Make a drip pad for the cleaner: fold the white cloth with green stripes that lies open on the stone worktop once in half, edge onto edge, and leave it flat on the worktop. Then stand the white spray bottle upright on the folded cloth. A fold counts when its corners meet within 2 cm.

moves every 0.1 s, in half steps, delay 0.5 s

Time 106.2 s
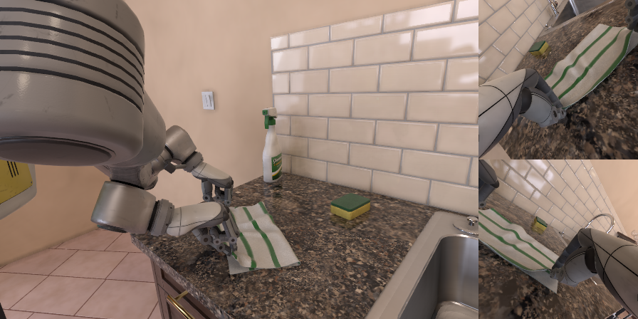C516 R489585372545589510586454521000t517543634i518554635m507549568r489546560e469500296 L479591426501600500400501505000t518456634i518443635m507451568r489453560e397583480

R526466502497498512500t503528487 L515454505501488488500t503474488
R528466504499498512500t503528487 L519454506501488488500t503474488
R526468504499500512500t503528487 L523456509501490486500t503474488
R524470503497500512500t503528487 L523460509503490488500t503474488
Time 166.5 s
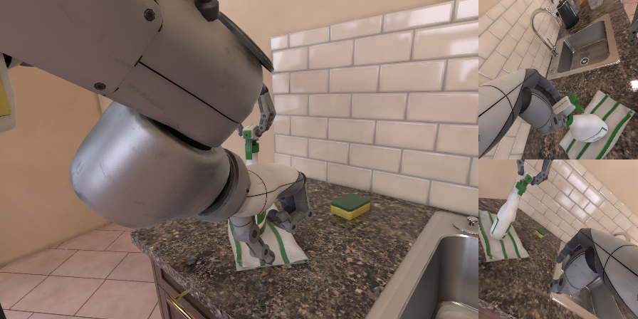C516 R508553329524594524565466568023t514523634i516578636m507547580r489544571e444464239 L503530401501600506403499522023t516467633i525428635m507428635r489428632e441507480

Lt499505500i500496500m500496500r500495500
Lm500496500
Lt500501500i500499500m500499500r500500499
Lt500503500i500497500m500497500r500498500
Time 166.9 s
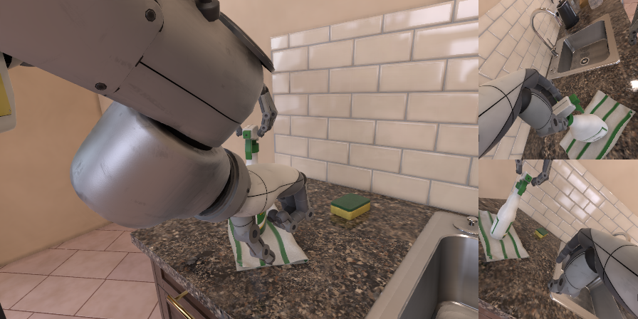C516 R508553329524594524565466568023t514523634i516578636m507547580r489544571e444464239 L503530402501600506403499522034t515474634i525424635m507423635r489423632e441507480

Lt499505500i500494500m500494500r500495500
hold
hold
hold
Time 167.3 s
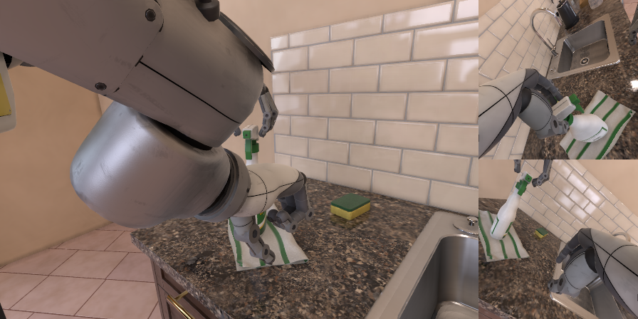C516 R508553329524594524565466568023t514523634i516578636m507547580r489544571e444464239 L503530402501600506403499522043t514479634i525420635m507419635r489418631e441507480

Lm500501500
Lt499504500i500497500m500497500r500496500
Li500496500
Li500497500
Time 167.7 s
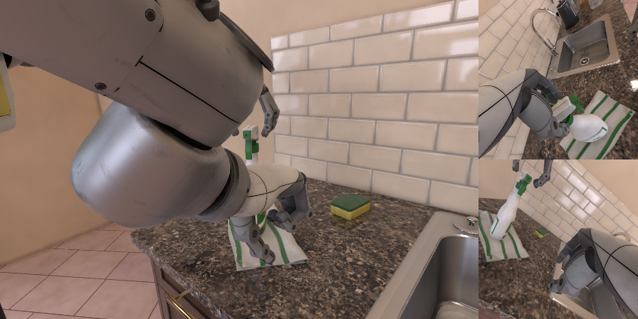C516 R508553329524594524565466568023t514523634i516578636m507547580r489544571e444464239 L503530402501600506403499522054t513484634i525414635m507414635r489414631e441507480

Lt500500501i501500500m500500501r500500501
L498492500t500502500i500499500m500498500r500499500
L498484500r500499500
L498472500
L498462500r500499500
L498458502
L497462505
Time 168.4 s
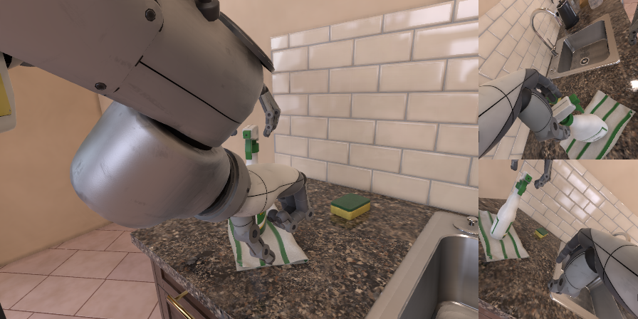C516 R508553329524594524565466568023t514523634i516578636m507547580r489544571e444464239 L503530402501600506403499522061t512488634i525411635m507411635r489410631e441507480

L493464521498502500500
L487464538498504500500
L481468557498506500500
L477474575498506500500
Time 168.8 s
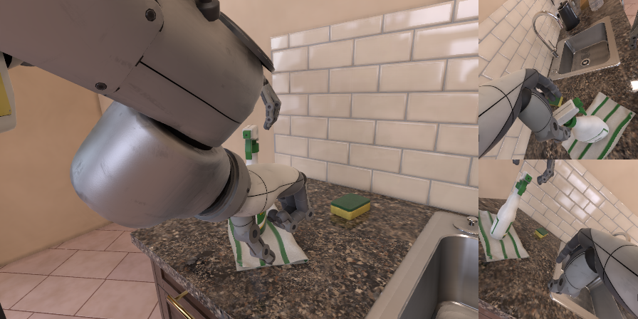C516 R508553329524594524565466568023t514523634i516578636m507547580r489544571e444464239 L503525401501600506403500522064t512489634i525410635m507409635r489409631e443504480

L476482587498506502500
L474488597498506502500
L474492599496506499500
L474496599496506499500
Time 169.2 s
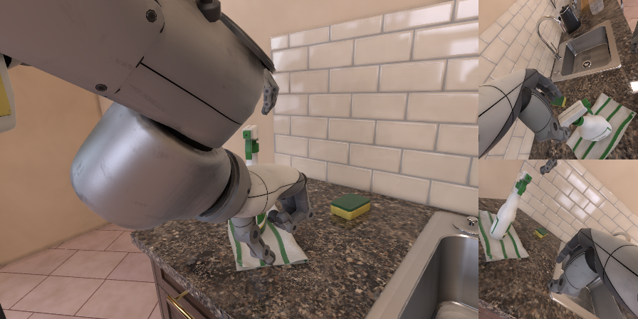C516 R508553329523594524565466568023t514523634i516578636m507547580r489544571e444464239 L502517405501600505403500524064t512489634i525410635m507409635r489409631e442499484

L477500593498506500500
L481504586498504500500
L482506578498504500500
L483506568498504500500
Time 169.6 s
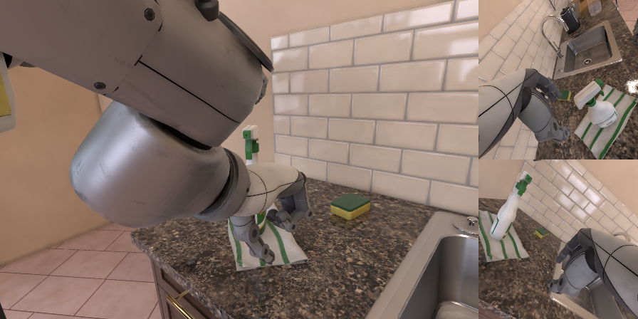C516 R508553329524594524565466568023t514523634i516578636m507547580r489544571e444464239 L498513423501600504404500528064t512489634i525410635m507409635r489409631e427494498

L483504556500504500500
L484502542500502500500
L488500524
L494500509
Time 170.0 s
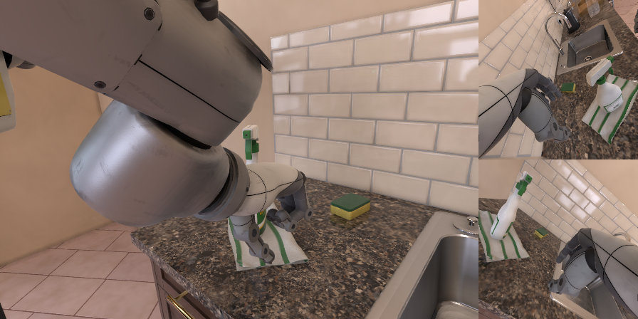C516 R508553329524594524565466568023t514523634i516578636m507547580r489544571e444464239 L494513443502600501406502533064t512489634i525410635m507409635r489409631e407487511

hold
hold
hold
hold
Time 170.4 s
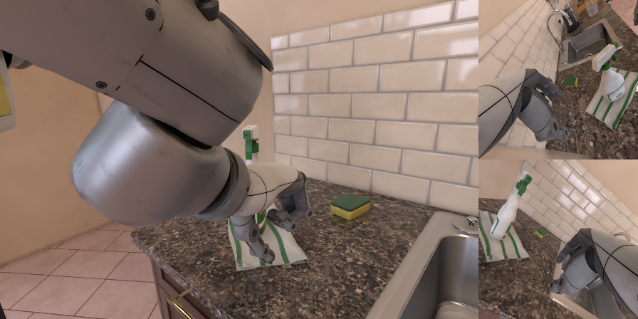C516 R508553330524594524565466568023t514523634i516578636m507547580r489544571e444464239 L491515455503600500406503535064t512489634i525410635m507409635r489409631e395481515

hold
hold
hold
hold
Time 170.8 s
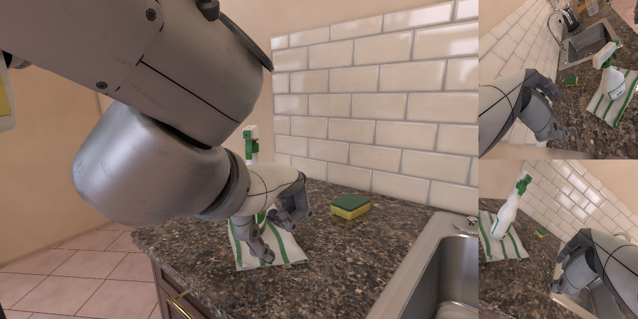C516 R508553329523594524565466568023t514523634i516578636m507547580r489544571e444464239 L490515457503600500406502535064t512489634i525410635m507409635r489409631e394480516

hold
hold
hold
hold
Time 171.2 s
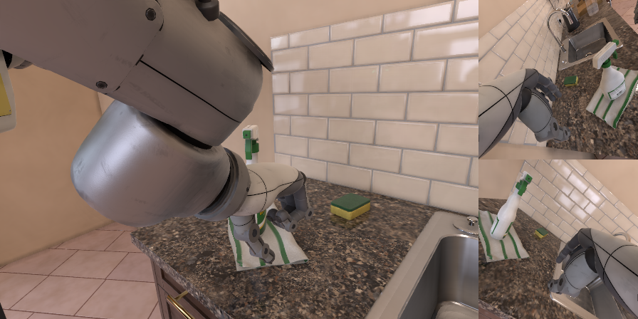C516 R508553330524594524565466568023t514523634i516578636m507547580r489544571e444464239 L490515457503600500406502535064t512489634i525410635m507409635r489409631e394480516

hold
hold
hold
hold
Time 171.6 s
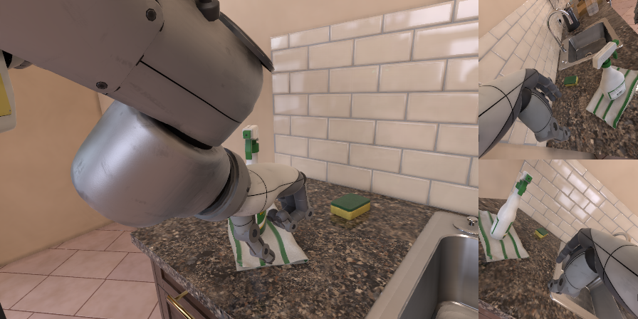C516 R508553329524594524565466568023t514523634i516578636m507547580r489544571e444464239 L490515457503600500406502535064t512489634i525410635m507409635r489409631e394480516

done
